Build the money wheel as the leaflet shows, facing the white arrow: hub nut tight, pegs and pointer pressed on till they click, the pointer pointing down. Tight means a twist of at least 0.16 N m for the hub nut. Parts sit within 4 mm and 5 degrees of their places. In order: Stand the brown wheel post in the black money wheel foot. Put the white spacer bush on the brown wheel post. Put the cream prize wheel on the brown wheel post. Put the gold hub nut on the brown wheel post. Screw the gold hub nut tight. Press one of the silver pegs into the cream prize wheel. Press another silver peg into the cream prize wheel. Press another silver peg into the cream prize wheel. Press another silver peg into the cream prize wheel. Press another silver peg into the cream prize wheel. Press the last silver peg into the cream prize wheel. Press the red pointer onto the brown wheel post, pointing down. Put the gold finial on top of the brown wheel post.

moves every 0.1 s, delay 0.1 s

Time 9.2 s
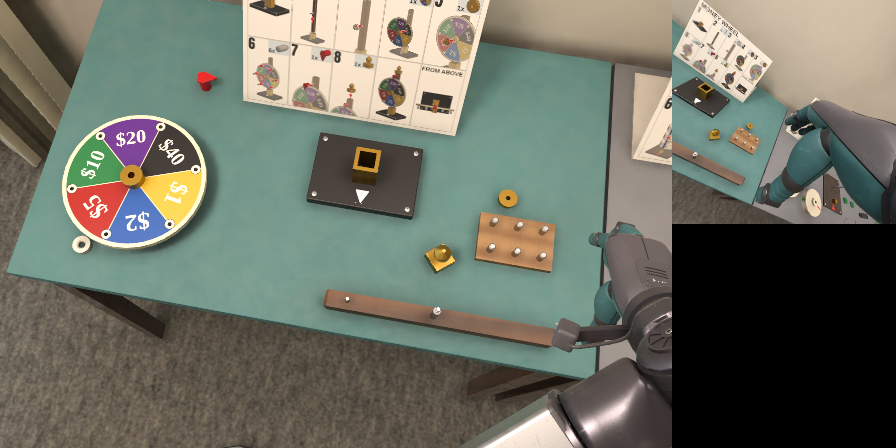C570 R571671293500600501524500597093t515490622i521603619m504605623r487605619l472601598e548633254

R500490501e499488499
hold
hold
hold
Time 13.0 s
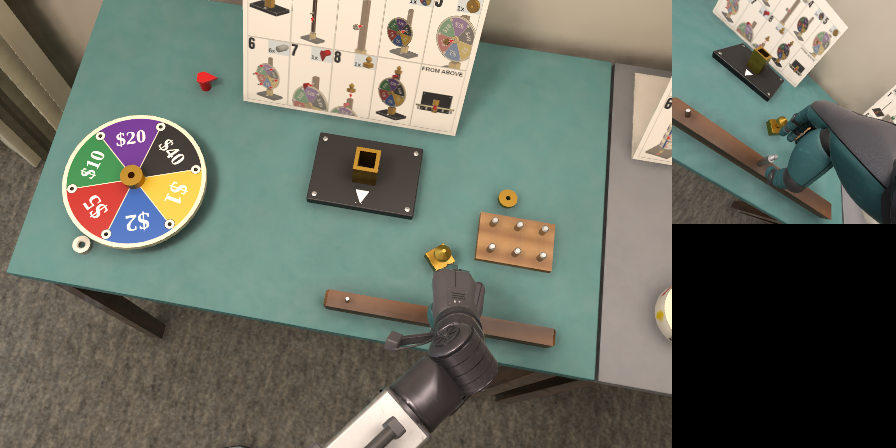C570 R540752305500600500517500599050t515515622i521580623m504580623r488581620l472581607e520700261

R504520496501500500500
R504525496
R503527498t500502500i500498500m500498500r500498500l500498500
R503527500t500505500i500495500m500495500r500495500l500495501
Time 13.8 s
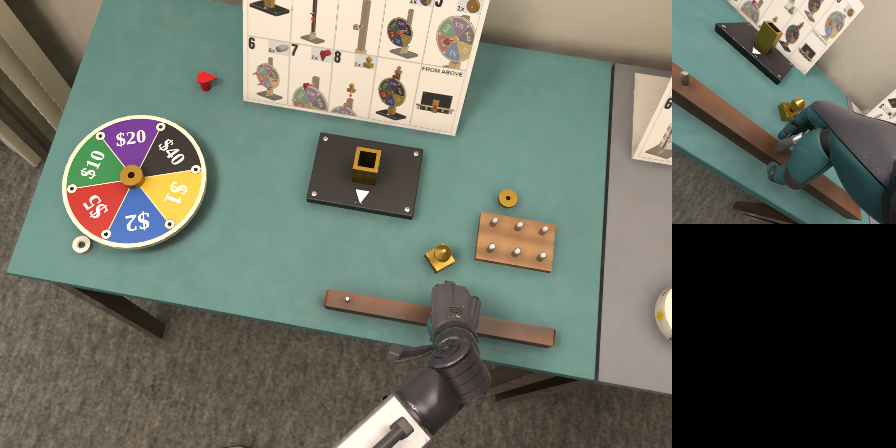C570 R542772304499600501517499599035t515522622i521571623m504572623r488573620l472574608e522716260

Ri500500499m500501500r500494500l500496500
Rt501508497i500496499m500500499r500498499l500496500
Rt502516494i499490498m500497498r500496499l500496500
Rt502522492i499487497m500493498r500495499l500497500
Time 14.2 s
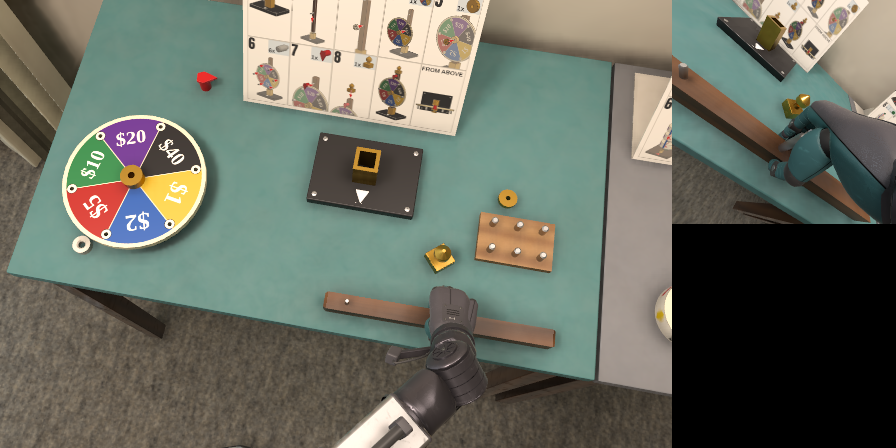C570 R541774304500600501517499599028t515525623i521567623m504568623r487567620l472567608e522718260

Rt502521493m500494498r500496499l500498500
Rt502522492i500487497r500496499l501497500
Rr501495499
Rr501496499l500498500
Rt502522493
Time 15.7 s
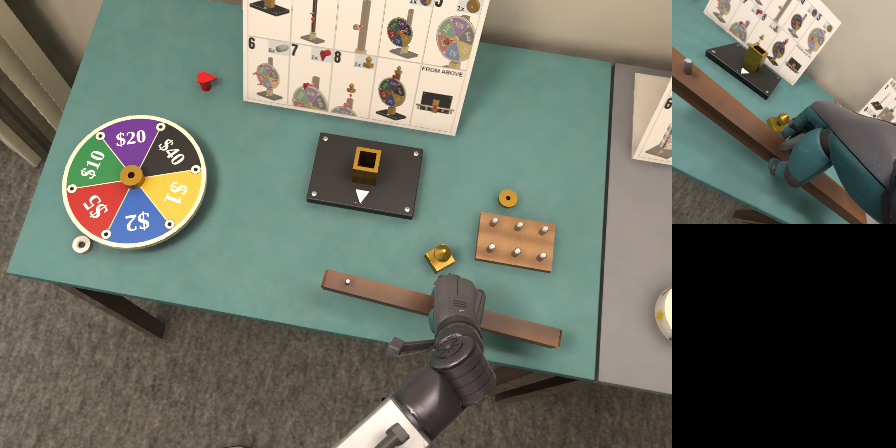C570 R540756306496600508523493597025t516526622i521566623m504566622r488566620l472562608e521705259

R493476515513510507500
R493476516513510507500
R493476518513510507500
R491476520513509507500
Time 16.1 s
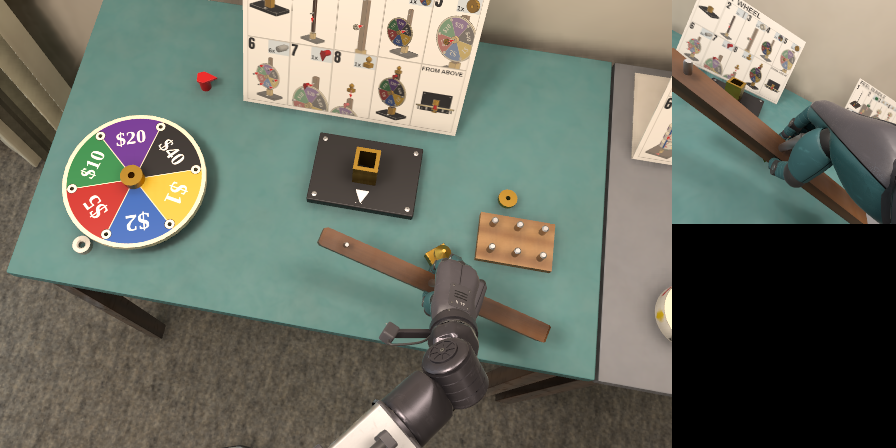C570 R537745313488595528538479590025t516526622i521566623m504566622r488566620l472562608e517702258

R490477521513509507500
R490479522513510508500
R491481522513510508500
R491481522513509507500
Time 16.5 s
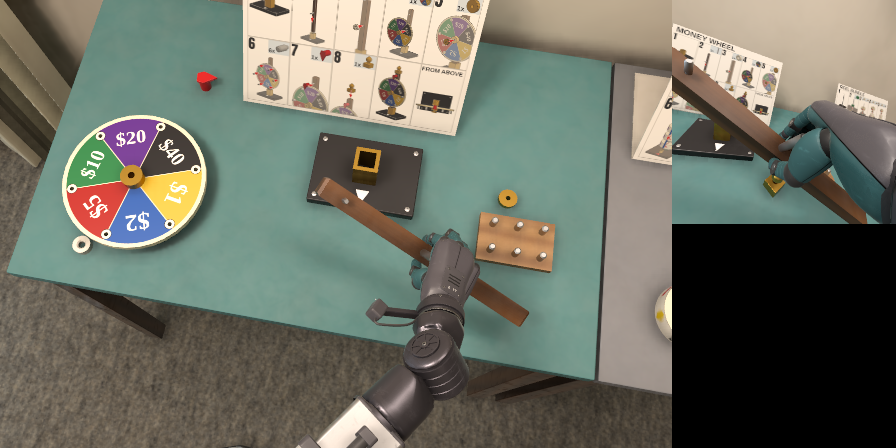C570 R532735323483586548554468578025t516526622i521566623m504566622r488566620l472562608e511700259

R491481521513509507500
R490481521513509508500
R488482521513509508500
R488483522512509508500
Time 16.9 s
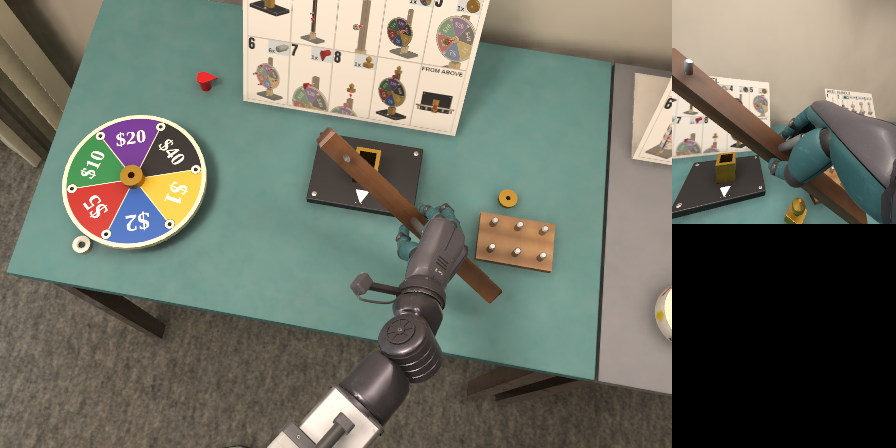C570 R528726333481573566568462562025t516526622i521566623m504566622r488566620l472562608e504700263

R489484522512509508500
R490484523513509508500
R490484523513509508500
R491485523512509508500
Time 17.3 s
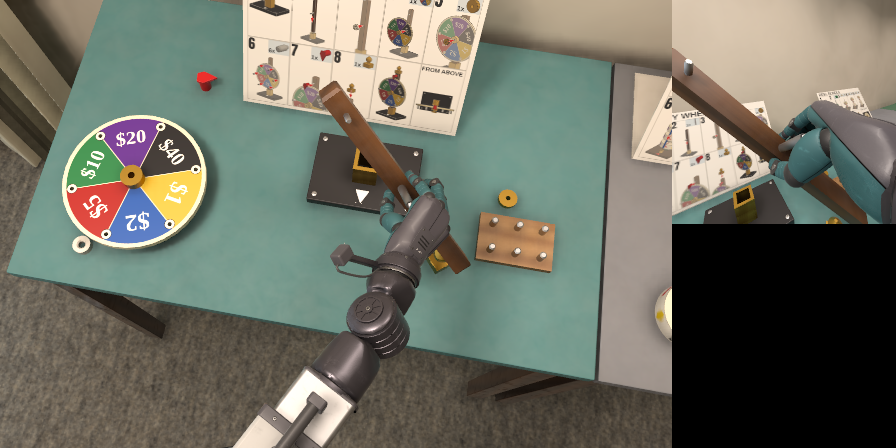C570 R523718344483557580581461544025t515526622i521566623m504566622r488566620l472562608e496701270

R491484523512509508500
R491485523513509509500t500522492m501496499
R491486522512509509500
R490486521512509508500
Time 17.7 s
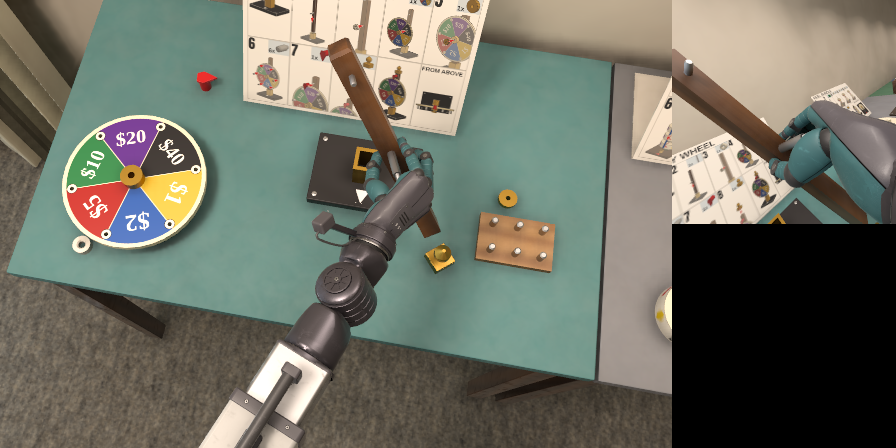C570 R519711354489539591591466525025t515526622i521566623m504566622r488566620l472562608e488702279

R490487520512509508500
R491490519512509509500
R492493518511510510500
R492497516511510510500t503521493m500495499
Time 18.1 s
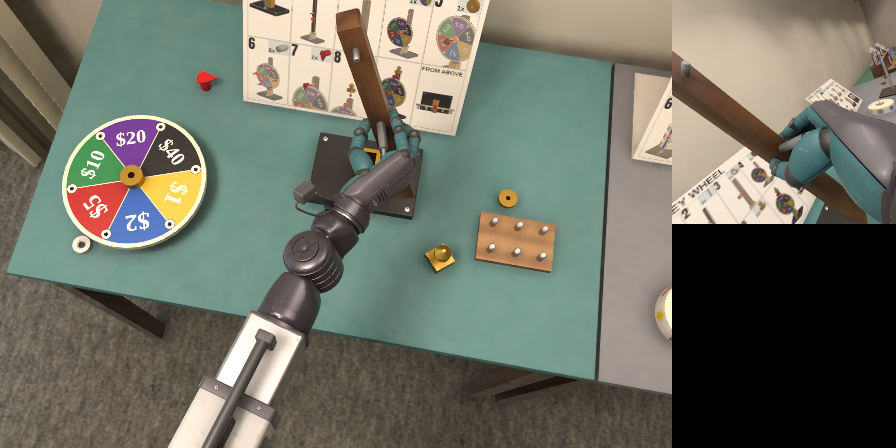C570 R515705363498521598597476507025t514526622i521566623m505567623r488566620l472562608e480702289

R493500513510509509500
R495502510509508508500
R497503507508508508500
R498503505506506506500
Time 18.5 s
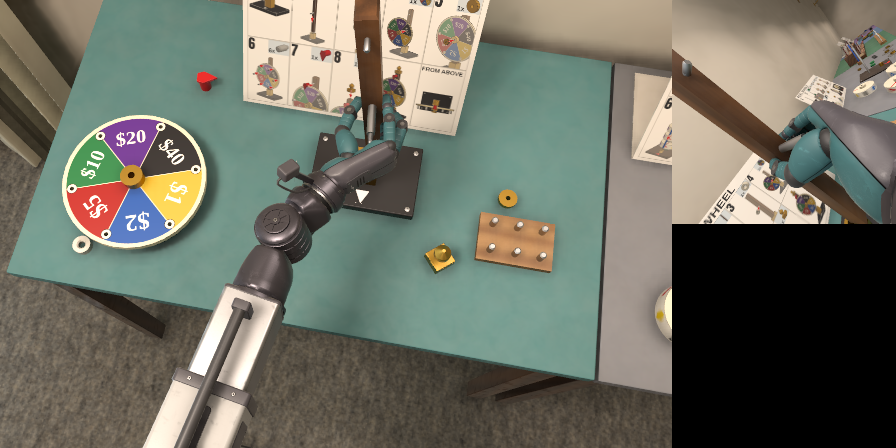C570 R512704369510507599599490490025t514526622i521566623m504567623r488566620l472562608e472705298

R499502503504504504500
R499501502503503503500
R499501502502502503500
hold
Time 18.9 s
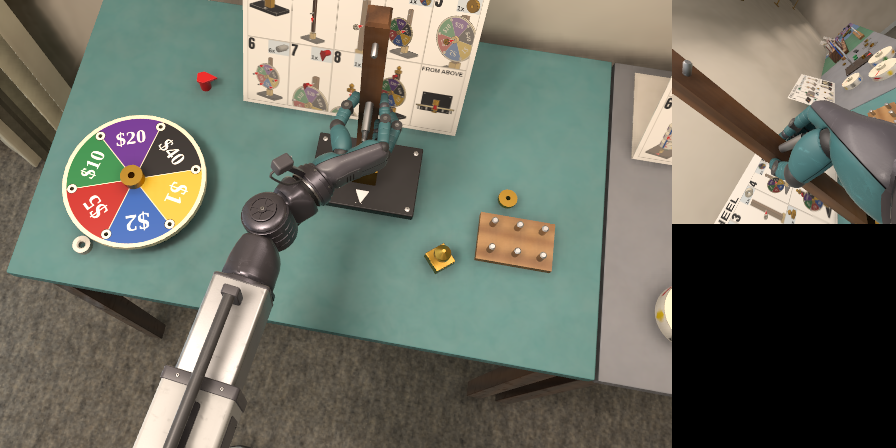C570 R511705370517500598598499483025t515526622i521566623m504567623r488566620l472562608e469706302

hold
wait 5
R501499499
hold
hold
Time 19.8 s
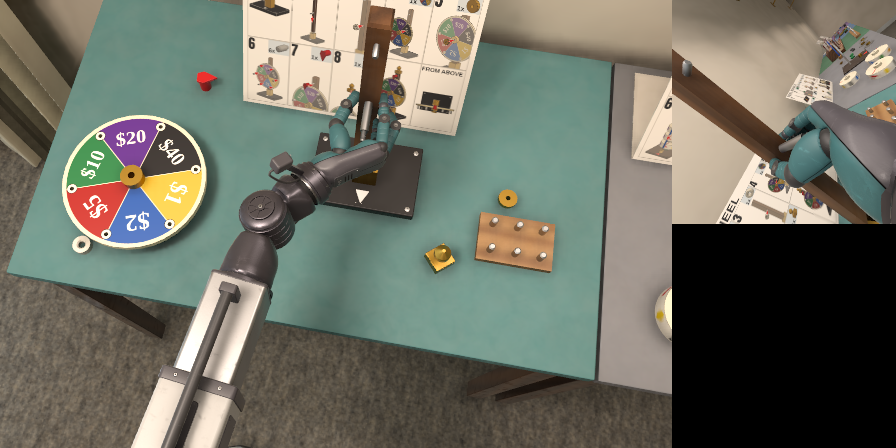C570 R511706370518500598598500482025t515526622i521566623m504567623r488566620l472562608e468706302

Rt504521492
hold
R501500500
R502501500500501499500
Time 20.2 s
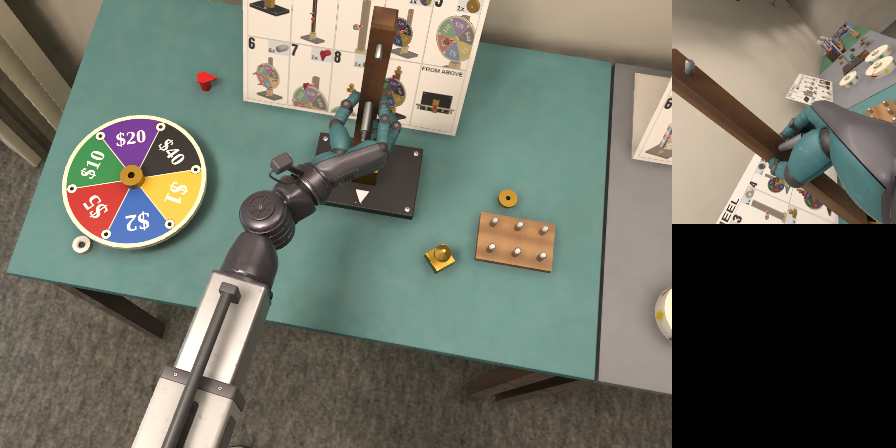C570 R511706370518500598598500482025t516527622i521566623m504566623r488566620l472562608e468706302

R502501499499502499500
R502501498498501499500
R503501498499501499500
R502502499499501499500
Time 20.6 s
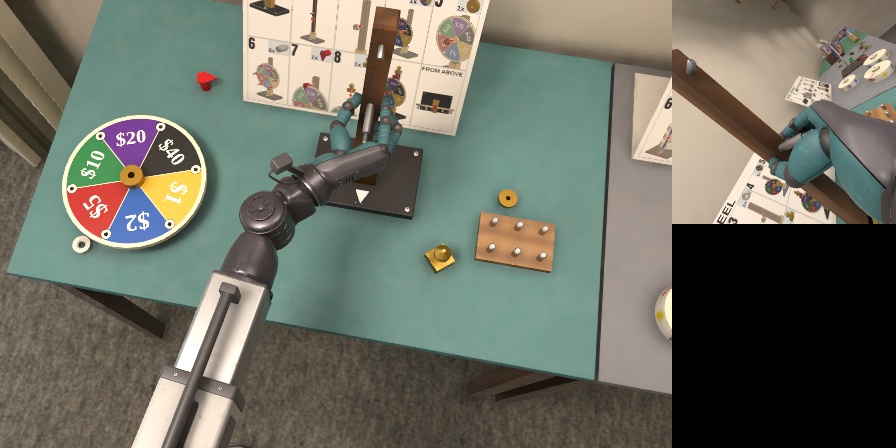C570 R512706370520501598598498480025t516527622i521566623m504566623r488566620l472562608e468706302

R501503500
hold
hold
hold
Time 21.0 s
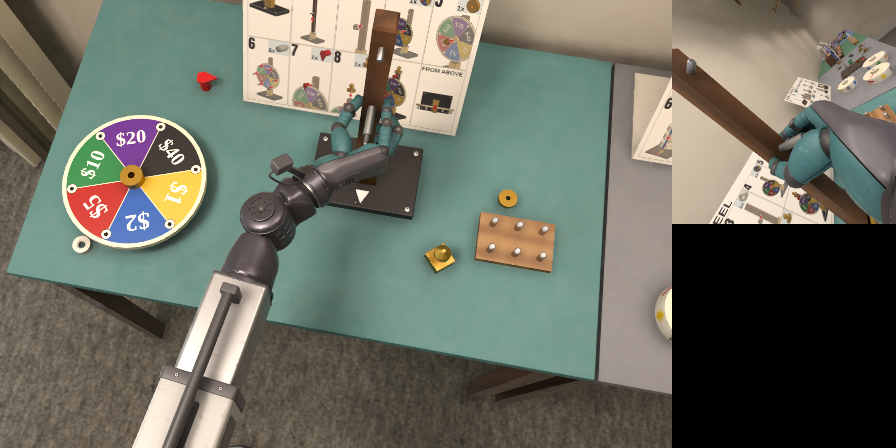C570 R512707369521502598598497480025t516527622i521566623m504566623r488566620l472562608e468707302

R502500500
R504500499t502521493i499486497r500496499
R506500499
R505502499
R502503500
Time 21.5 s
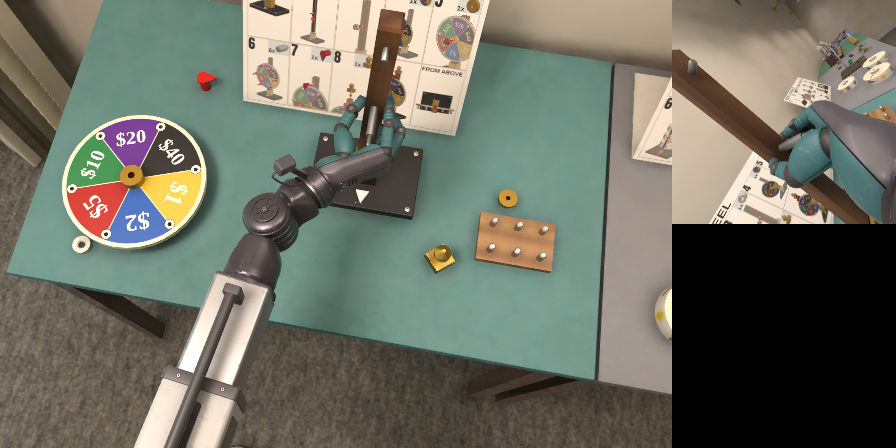C570 R514707369520502598598497480025t516527622i521567623m504566623r488565620l472562608e469707302

R500504500
R498504500500500499500
R497504500500500498500
R502499501500500500500t500520493
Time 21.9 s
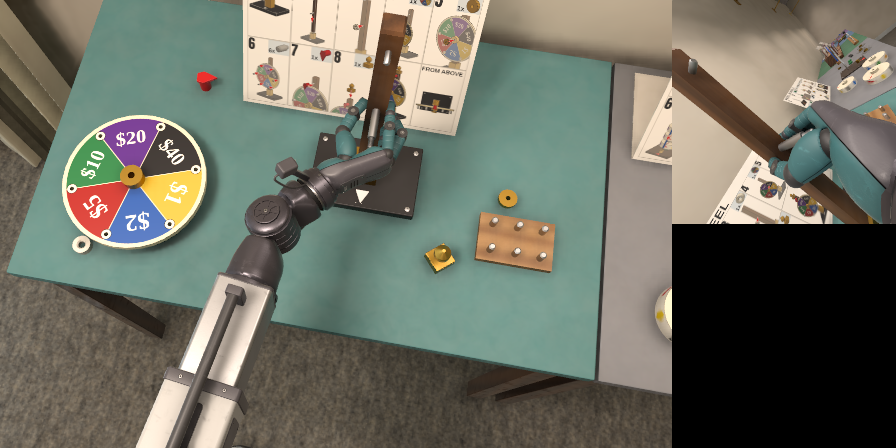C570 R514709369521502598598497480025t517527622i521567623m504566623r488565620l472562608e469709302

hold
hold
hold
R500499500
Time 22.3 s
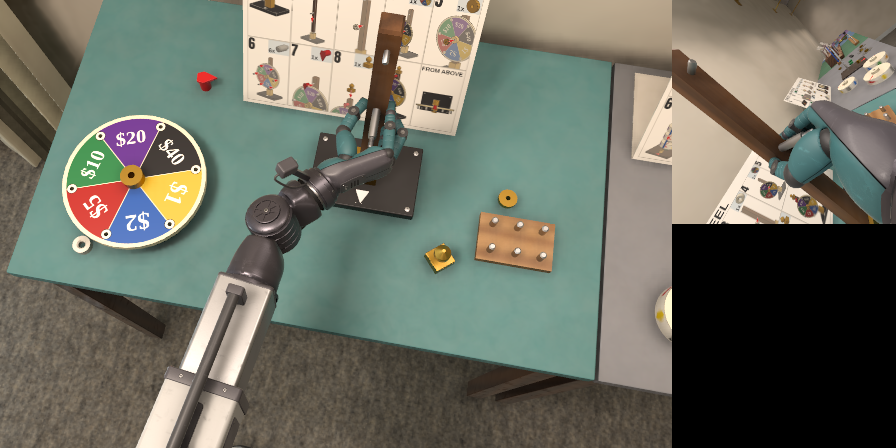C570 R514709369521502598598497480025t516527622i521567623m504567623r487565620l472562608e470709302

hold
R499499500
R497498501500500498500
R496495501
R498492501500500499500
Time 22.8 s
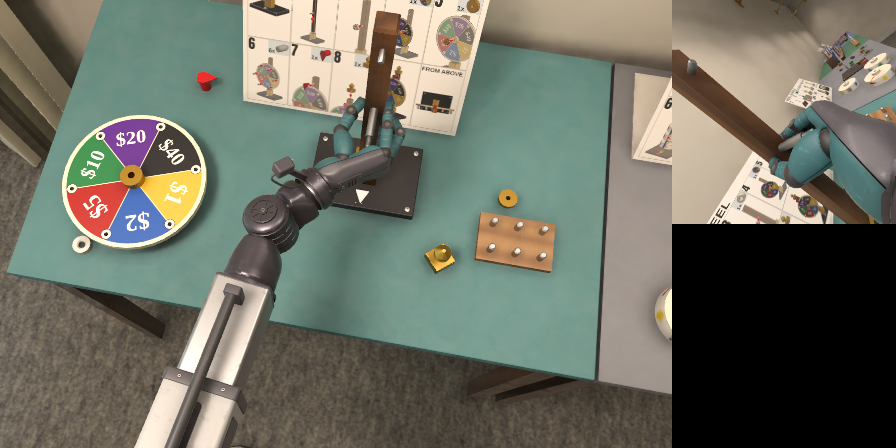C570 R513708369521501598598495479025t516527622i521567623m504567623r487565620l472562608e469709302

R499492501
R500495500
hold
Rt500520494m500494498
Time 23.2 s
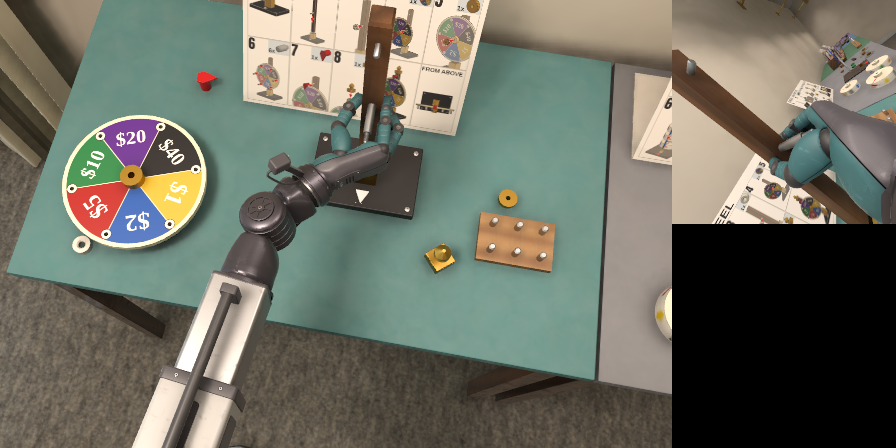C570 R512705369521501598598494479025t516527622i521567623m504567623r487565620l472562608e468707302

hold
hold
R501501501
R501503501
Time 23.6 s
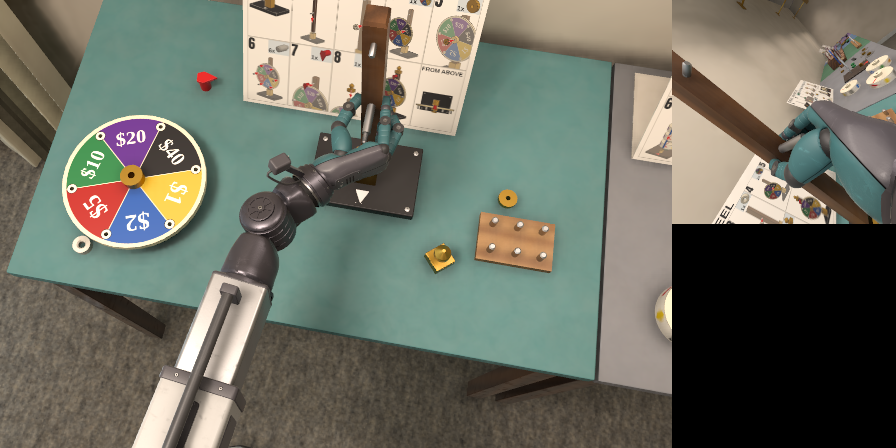C570 R512705369521501598598494479025t514526622i520566623m504566623r487565620l472562608e468707302

R501505500
R501506500
R501505501
R501504501
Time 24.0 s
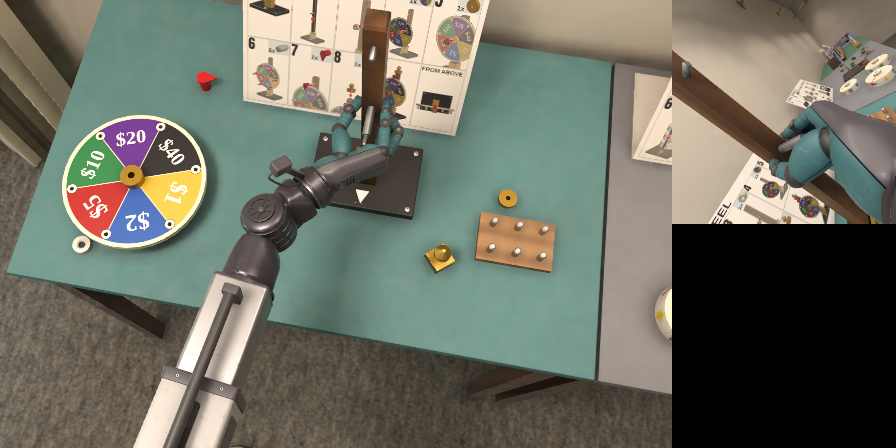C570 R513708370521501598598494479025t514526622i520566623m504566623r487565620l472562608e469708302

R500505500
R500506499500501499500
R501499501500500500500
hold
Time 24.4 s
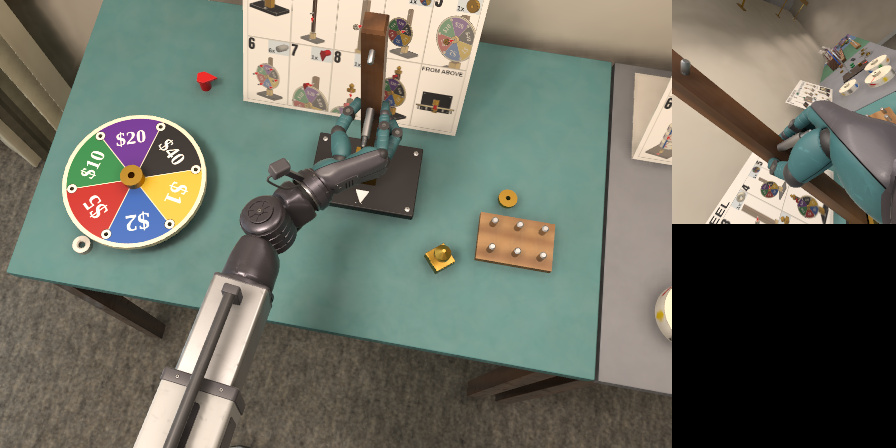C570 R512709369521501598598493479025t517526622i521566623m504566623r488565620l472562608e468710302

hold
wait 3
R500497500500501499500
R500494499
R499492500
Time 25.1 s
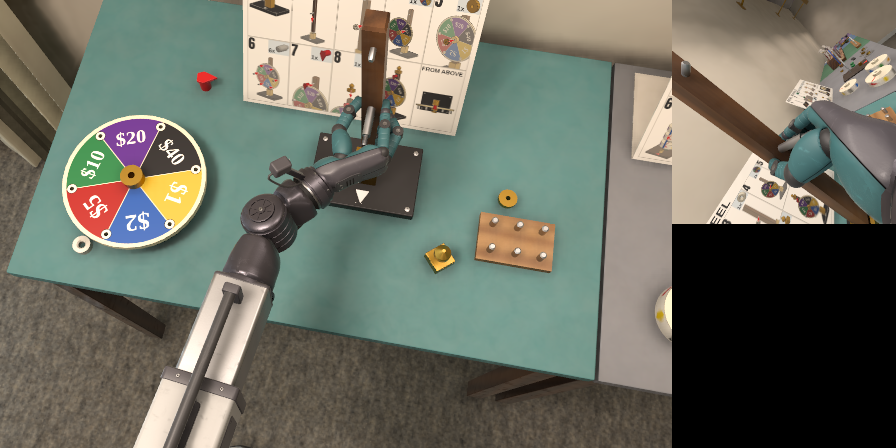C570 R512708370521501598598494479025t515526622i520566623m504566623r487565620l472562608e468709303

R499491500
hold
hold
hold
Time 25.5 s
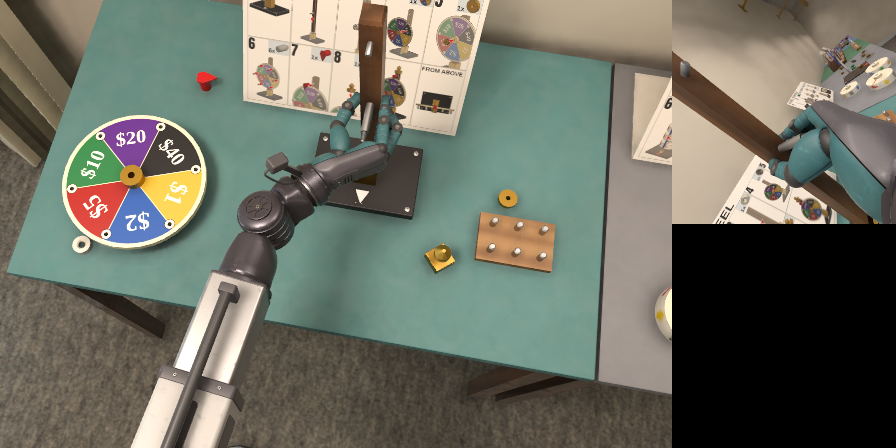C570 R512705369522501598597493479025t515526622i520566623m504566623r487566620l472562608e468707302

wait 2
R501500500501500501500
R502500500501499503500
R502501499501499503500
R502501499500499503500
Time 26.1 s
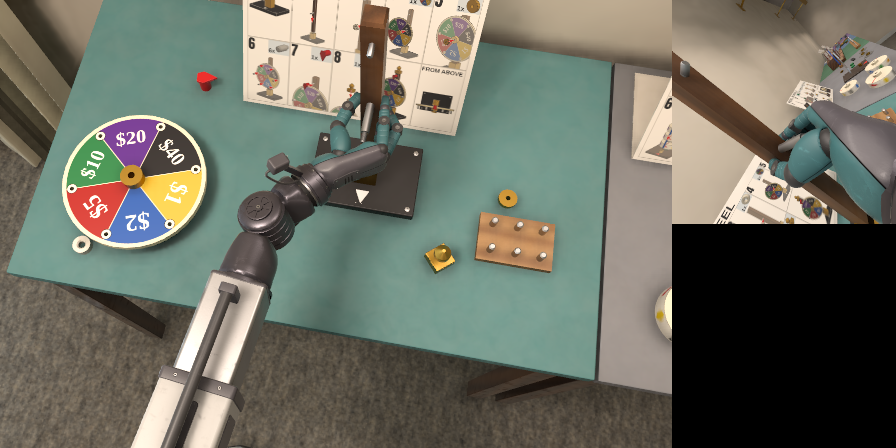C570 R512705369521500598598495479025t515526622i520566623m504566623r487566620l472562608e468707302

R502503500500499502500
R501504500
hold
hold
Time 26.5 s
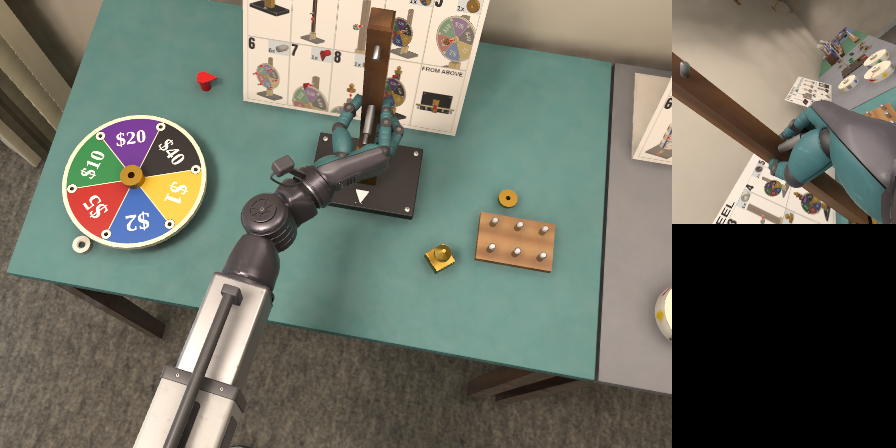C570 R512707369520501598598498480025t515526622i520566623m504566623r487566620l472562608e469707302

hold
R501500500
R501501499
R501503499
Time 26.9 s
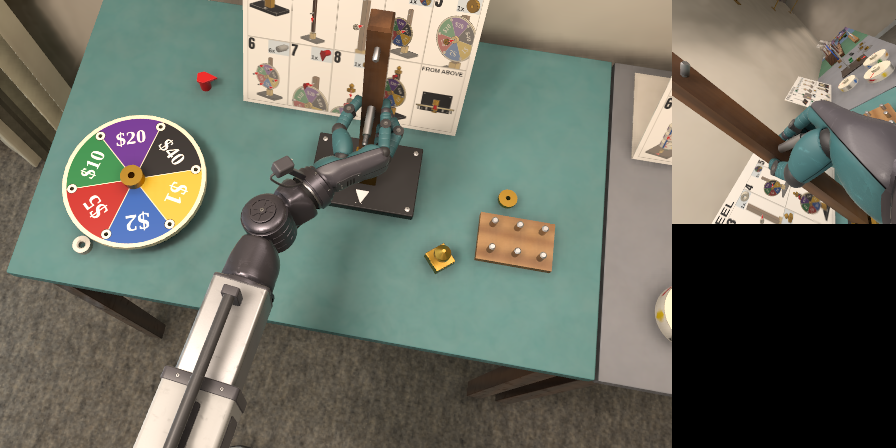C570 R512707369520501598598498480025t515526622i520566623m504566623r487566620l472562608e469707302

R502504499
R502504500
R501504500
R500504501
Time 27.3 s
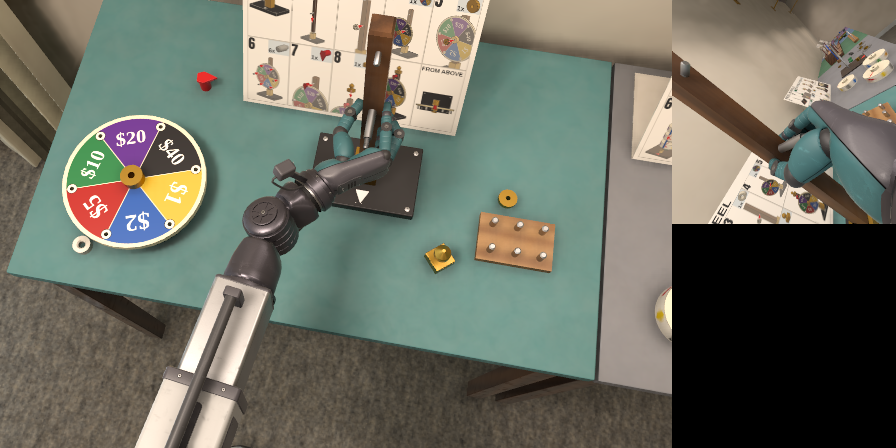C570 R513709369520501598598498480025t515526622i520566623m504566623r487566620l472562608e469709301

R501504501
R501505501
R500506500
R500506500499500500500
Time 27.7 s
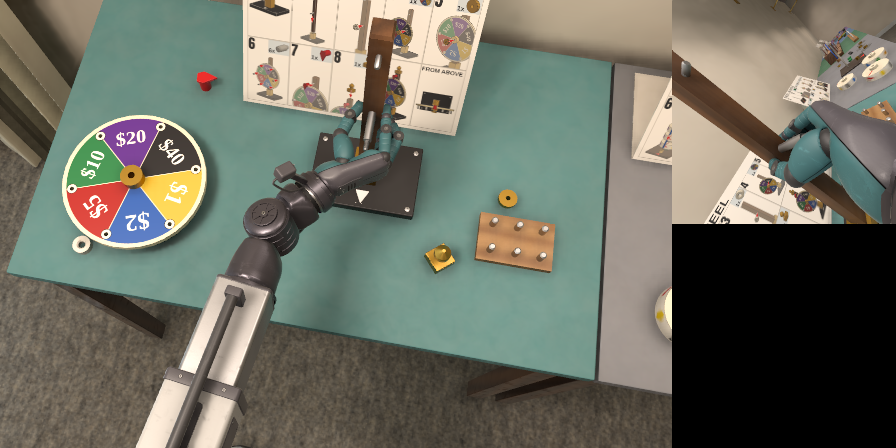C570 R513711369520501598598498480025t515526622i520566623m504566623r487566620l472562608e469711302

R500506500t499521493i501488497m500495498
R500506500
R500505500
R501504501
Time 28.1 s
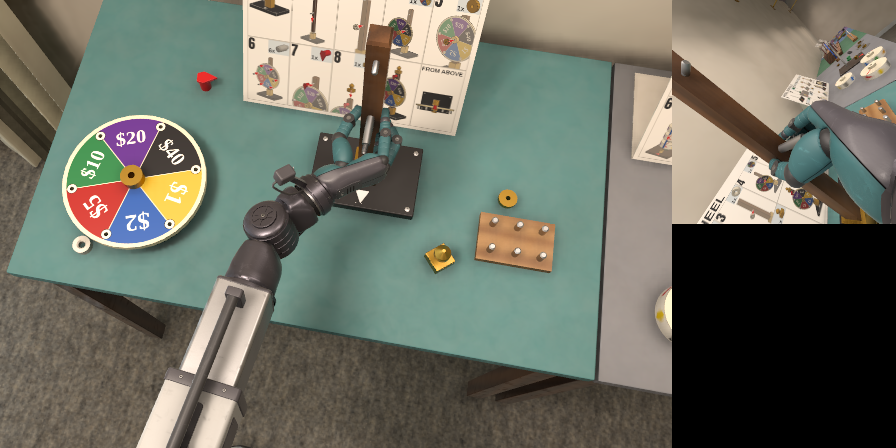C570 R512714369520501598598498480025t515526622i522566623m504566623r487566620l472562608e469713301

R501504501
R500505500
R500505500
R501505500
